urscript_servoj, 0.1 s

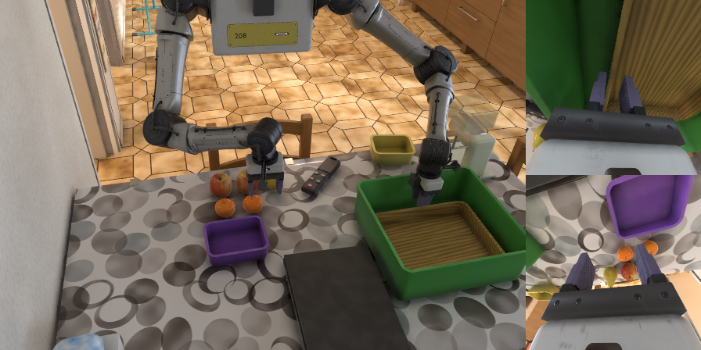R joints 39 14 -56 99 41 -109 60, 459 -31 209, 0 0 -100, 2 -100 0, 66. L joints 18 57 -40 91 57 -74 -62, 425 447 95, 0 0 -100, 99 10 0, 24. Torso joints 479. Camera 1446 -133 1083, -76 7 -64, 10 100 0
servoj([0.6799, 0.2370, -0.9711, 1.7251, 0.7111, -1.8946, 1.0402]) # right
rq_move(75) # right
servoj([0.3095, 0.9987, -0.7052, 1.5820, 0.9997, -1.2851, -1.0858]) # left
rq_move(190) # left
set_torso([0.479])

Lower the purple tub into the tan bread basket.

servoj([0.7368, 0.4001, -1.0453, 1.7543, 0.8332, -1.7828, 1.0212]) # right
rq_move(125) # right
servoj([0.3153, 1.0904, -0.6657, 1.7159, 1.0632, -1.3586, -1.0379]) # left
rq_move(82) # left
